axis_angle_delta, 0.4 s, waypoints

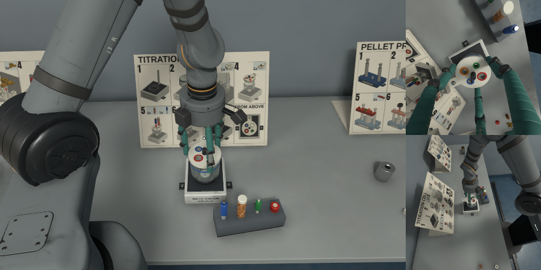R 456 -182 138, 0 0 -100, -96 -27 0, 84. Base. Camera -68 -196 702, 73 2 -69, 0 -100 -3

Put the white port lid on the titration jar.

position: 0.0 -0.1 -0.9; rotation: -0.23 0.13 -0.96 0.4; gripper: 7.3
base: 0.0 0.0 0.0
